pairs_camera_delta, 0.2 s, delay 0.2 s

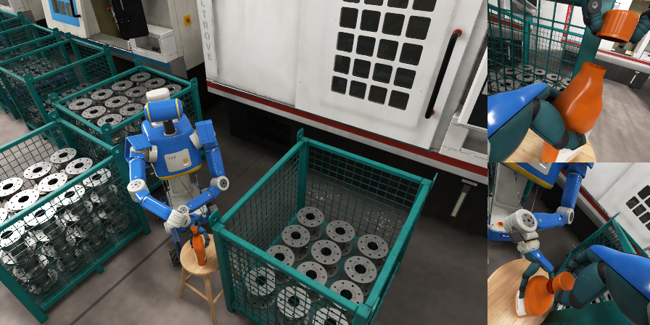R -267 358 1824, 6 77 63, 56 -55 62, 30, tips 15 21 124, 24 67 125, 5 66 125. L -256 476 1935, 2 96 -28, -100 4 5, 56, tips 15 -12 124, 21 -83 125, 4 -82 125. Base. Camera 2148, -6 -77 -63

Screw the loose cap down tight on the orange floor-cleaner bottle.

R: position x=+2 y=+0 z=+7 grip=-15 thumb thumb_x=+3 thumb_y=+31 thumb_z=-10 index index_x=-3 index_y=-18 index_z=-6 middle middle_x=+0 middle_y=-14 middle_z=-6 | L: position x=+0 y=+0 z=+0 rotation rx=+0.0 ry=+0.1 rz=+0.1 grip=-14 thumb thumb_x=+2 thumb_y=-32 thumb_z=-7 index index_x=+0 index_y=+22 index_z=-3 middle middle_x=+0 middle_y=+13 middle_z=-3 | base forward=+0 left=+0 turn_left=+0.0
